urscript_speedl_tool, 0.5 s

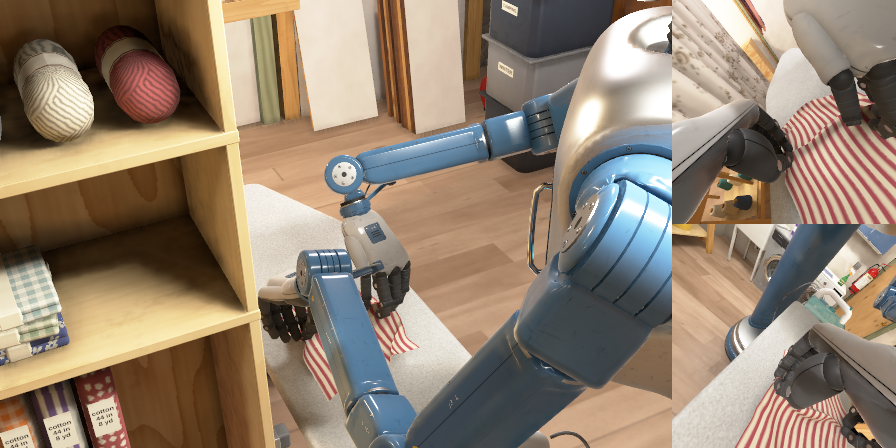R 55 1096 1408, -2 100 2, 52 2 -85, 0, tips 22 57 174, 30 77 177, 6 77 176, -17 97 172, -39 78 155. L -113 1097 1311, -2 100 5, 53 5 -85, 0, tips 24 -63 173, 29 -80 176, 6 -72 177, -18 -75 173, -39 -78 155. Camera 2028, -3 54 84, 100 5 0

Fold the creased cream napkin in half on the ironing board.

speedl(in_tool([0.005, -0.044, -0.160, 0.17, 0.00, 0.00]), a=5) # right
rq_move(255) # right
set_thumb([-0.001, 0.005, -0.001]) # right
set_index([-0.001, -0.003, 0.001]) # right
set_middle([0.000, -0.005, 0.000]) # right
set_ring([0.000, 0.000, 0.000]) # right
set_little([0.000, -0.004, 0.000]) # right
speedl(in_tool([0.013, -0.048, -0.156, 0.13, 0.00, 0.01]), a=5) # left
rq_move(255) # left
set_thumb([-0.002, 0.012, 0.004]) # left
set_index([0.000, -0.003, 0.003]) # left
set_middle([-0.002, 0.000, 0.002]) # left
set_ring([0.000, 0.006, 0.000]) # left
set_little([0.000, 0.003, 0.000]) # left
